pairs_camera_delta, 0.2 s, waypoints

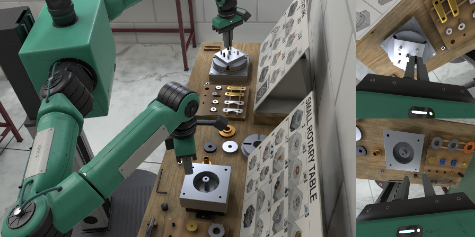R 25 116 918, 12 73 67, 7 67 -74, 30. L 196 -295 1420, 11 73 67, -84 43 -33, 7. Base. Camera 906, -12 -73 -67

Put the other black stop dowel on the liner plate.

R: position x=+0 y=+0 z=+0 grip=+1 | L: position x=+24 y=-23 z=+24 rotation rx=+0.1 ry=+0.1 rz=-0.2 grip=-7 | base forward=+0 left=+0 turn_left=+0.0
